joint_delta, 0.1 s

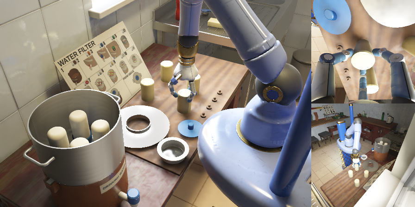R joints -11 40 -32 121 41 31 -32, 433 -105 89, 0 0 -100, 94 -34 0, 52, tips 0 -34 146, 29 17 147, -30 17 146. Torso joints 585. Base. Camera -148 672 805, 54 -57 -62, -73 -68 -1

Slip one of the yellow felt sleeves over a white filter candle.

R497496496500496504503485t500509498i488493496m511494497 B500500500
